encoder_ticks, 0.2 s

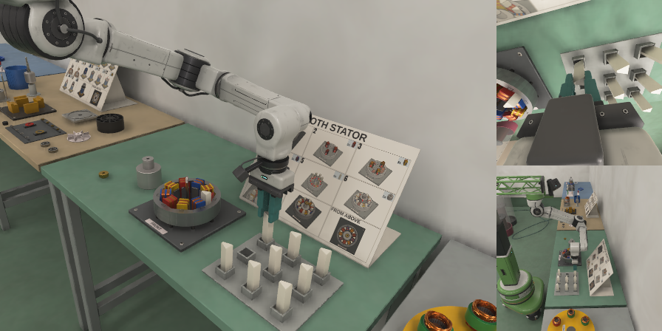R joints -5 69 98 96 -69 -84 -90, 627 -330 100, 0 0 -100, -6 -100 0, 22. Torso joints 565. Base. Camera -1 -755 616, 70 55 -46, 64 -77 5
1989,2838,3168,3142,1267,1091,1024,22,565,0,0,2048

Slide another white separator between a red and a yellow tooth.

1978,2878,3135,3187,1225,1052,990,0,566,0,0,2048
